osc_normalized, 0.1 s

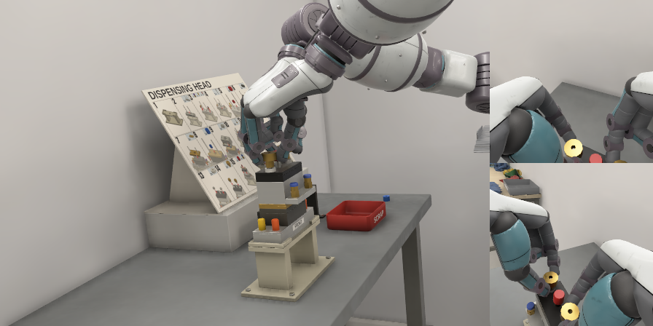R 801 248 232, -33 22 -92, 58 81 -1, 10, tips 22 36 153, 24 78 154, 9 55 79. L 781 318 232, 34 -25 -91, -58 -82 0, 9, tips 20 -38 153, 23 -79 155, 8 -55 79. Camera 200 1113 404, 61 -77 -18, -79 -60 -11

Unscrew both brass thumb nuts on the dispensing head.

[-0.004, -0.001, 0.000, -0.010, -0.004, -0.204, 0.83, 0.000, 0.000, 0.000, 0.000, 0.000, 0.000, 0.000, 0.000, 0.000, 0.001, 0.004, 0.001, 0.005, 0.001, -0.201, 0.85, 0.001, 0.009, 0.001, 0.000, 0.000, 0.000, 0.000, 0.000, 0.000]
